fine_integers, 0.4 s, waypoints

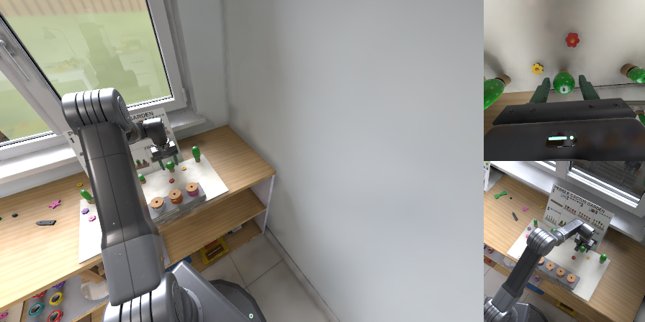R 563 -387 52, 0 0 -100, 38 93 0, 57. Base. Camera -119 -69 702, 43 -59 -69, -81 -59 0
56347,-38669,5197,-6021,-30824,-33,5696,0,0,0

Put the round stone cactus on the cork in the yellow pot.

56337,-38705,5241,-6022,-30847,8,3152,-3,3,0
